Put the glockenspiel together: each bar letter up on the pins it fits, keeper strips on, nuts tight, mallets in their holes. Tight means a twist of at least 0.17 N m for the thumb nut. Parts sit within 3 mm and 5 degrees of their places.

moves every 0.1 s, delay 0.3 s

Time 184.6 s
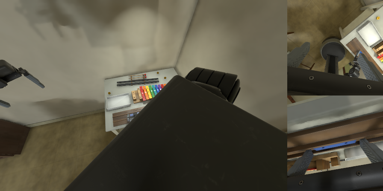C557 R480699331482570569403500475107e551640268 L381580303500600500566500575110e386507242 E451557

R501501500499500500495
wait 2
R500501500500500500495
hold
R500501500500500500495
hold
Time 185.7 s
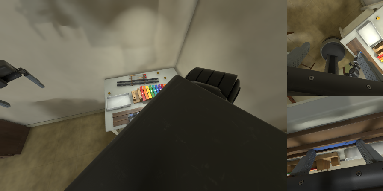C557 R480699331483570569403500475093e551640268 L381580303500600500566500575110e386507242 E451557

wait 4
R499500500
hold
R499499500
R500497500
R500495500
R500495500
R500496500
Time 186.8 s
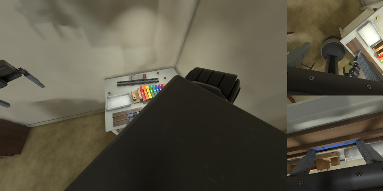C557 R480699331483570569403500475093e551640268 L381580303500600500566500575110e386507242 E451557

R501496500
R501495500
R500495500
R500496500
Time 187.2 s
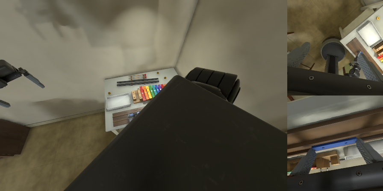C557 R480698331482570569403500475093e551640268 L381580303500600500566500575110e386507242 E451557

hold
R500499500
hold
hold
